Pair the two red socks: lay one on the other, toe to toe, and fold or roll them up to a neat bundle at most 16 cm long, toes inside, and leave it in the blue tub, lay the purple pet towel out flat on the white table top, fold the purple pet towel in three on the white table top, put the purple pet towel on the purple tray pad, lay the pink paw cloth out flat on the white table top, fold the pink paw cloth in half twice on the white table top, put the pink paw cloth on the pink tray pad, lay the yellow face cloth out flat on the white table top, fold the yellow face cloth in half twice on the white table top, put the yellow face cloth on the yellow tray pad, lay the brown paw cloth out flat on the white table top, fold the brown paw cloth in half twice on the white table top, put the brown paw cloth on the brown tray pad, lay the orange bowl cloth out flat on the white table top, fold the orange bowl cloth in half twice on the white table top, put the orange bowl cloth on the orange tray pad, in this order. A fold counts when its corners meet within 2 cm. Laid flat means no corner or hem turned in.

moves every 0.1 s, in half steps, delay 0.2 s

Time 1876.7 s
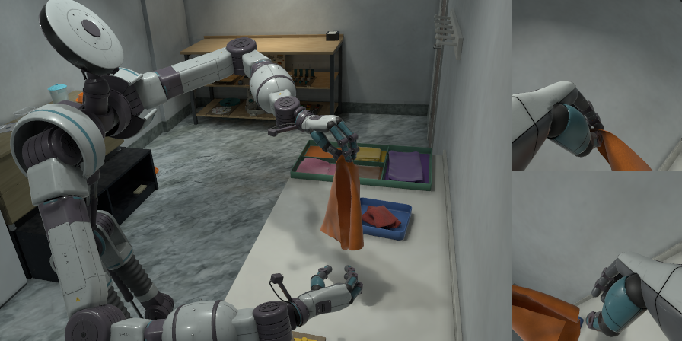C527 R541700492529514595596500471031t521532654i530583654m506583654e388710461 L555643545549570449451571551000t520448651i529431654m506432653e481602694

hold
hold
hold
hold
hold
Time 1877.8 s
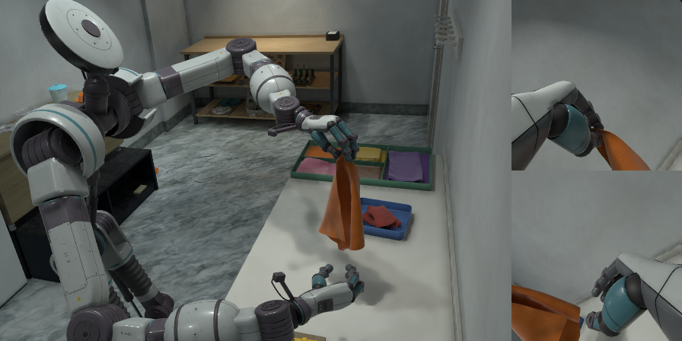C527 R543699493526514596597500474031t521532654i530584654m506584655e393708461 L554643545549570449451571551000t520448651i529431654m506432653e481602694

R530482521496482501500t500499500i500501500m500501500
R526482524496482501500
R523486526496482499500t500499500i500501500m500501500
R521486527496480499500i500501500
R517492529496480501500t500498500m500501500
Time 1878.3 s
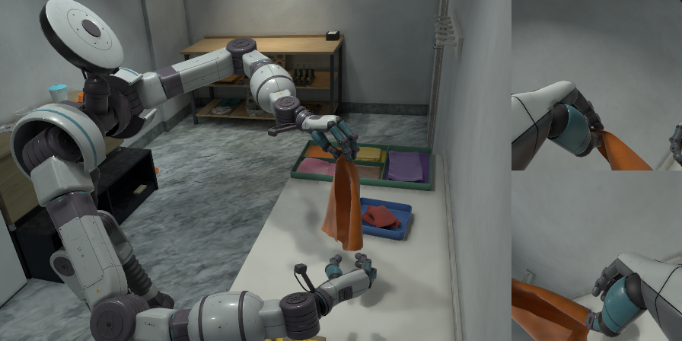C527 R550695499510517598600500490033t521531653i530585654m506585655e408702464 L555643545549570449451571551000t520448651i529431654m506432653e481602694

R515494530496480501500i500501500m500501500
R513496530496480501500
R508498533494478501500i500501500m500501500
R504498532494476499500t500499500
R500500535496476499500
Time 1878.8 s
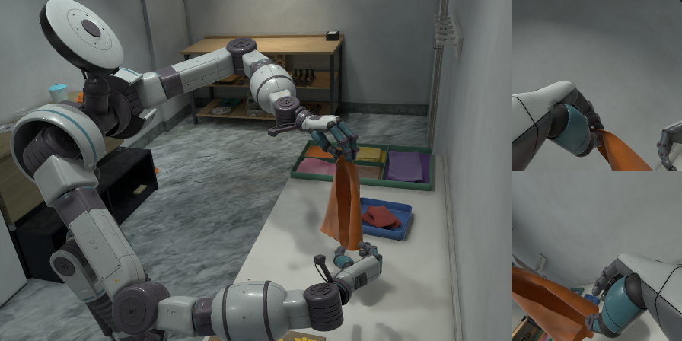C527 R553693507491520598600499509036t521530653i530586654m506586655e422696468 L555643545549570449451571551000t520448651i529431654m506432653e481602694

R498500533496478501500
R497502527496482501500
R497500519496486501500
R498502511
hold
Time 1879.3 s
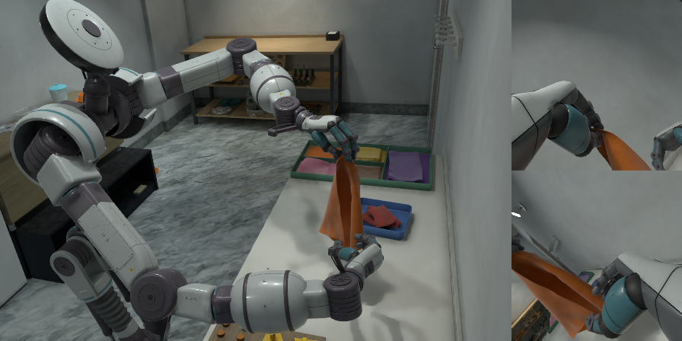C527 R552693515473523593596500528037t521529653i530587654m506587655e431691472 L555643545549570449451571551000t520448651i529431654m506432653e481602694

hold
hold
hold
hold
hold
